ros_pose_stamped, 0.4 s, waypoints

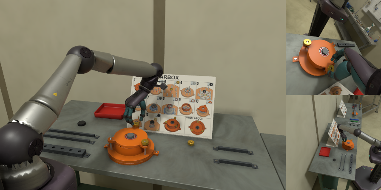R 552 -138 111, 0 0 -100, -78 63 0, 36, tips 15 21 124, 23 72 125, 7 72 125, -10 40 66, -22 39 60. Base. Camera -298 -445 586, 89 29 -36, 30 -95 -1
pose: {position: {x: 0.5522, y: -0.1381, z: 0.1111}, orientation: {x: 0.431, y: -0.902, z: 0.000, w: 0.001}}
gripper: {position: 0.0356}
thumb: {thumb_x: 0.0149, thumb_y: 0.0215, thumb_z: 0.1245}
index: {index_x: 0.0232, index_y: 0.0720, index_z: 0.1255}
middle: {middle_x: 0.0066, middle_y: 0.0721, middle_z: 0.1252}
ring: {ring_x: -0.0099, ring_y: 0.0400, ring_z: 0.0658}
little: {little_x: -0.0215, little_y: 0.0387, little_z: 0.0600}
base: {forward: 0.0000, left: 0.0000, turn_left: 0.000}

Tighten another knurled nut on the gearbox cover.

pose: {position: {x: 0.5610, y: -0.1325, z: 0.0920}, orientation: {x: 0.467, y: -0.884, z: -0.002, w: -0.001}}
gripper: {position: 0.0234}
thumb: {thumb_x: 0.0149, thumb_y: 0.0283, thumb_z: 0.1245}
index: {index_x: 0.0232, index_y: 0.0654, index_z: 0.1255}
middle: {middle_x: 0.0066, middle_y: 0.0656, middle_z: 0.1252}
ring: {ring_x: -0.0099, ring_y: 0.0400, ring_z: 0.0657}
little: {little_x: -0.0213, little_y: 0.0386, little_z: 0.0600}
base: {forward: -0.0001, left: 0.0002, turn_left: 0.000}
